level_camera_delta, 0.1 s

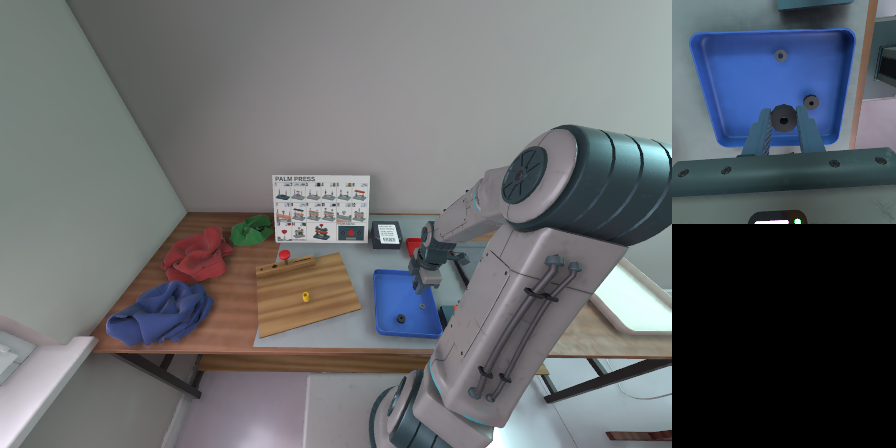R 257 617 393, 0 100 0, -1 0 -100, 26. Base. Head 0 42. Camera 1553, 0 67 74, 100 0 0

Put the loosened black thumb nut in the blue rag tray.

R501546500500500500474 B500500500
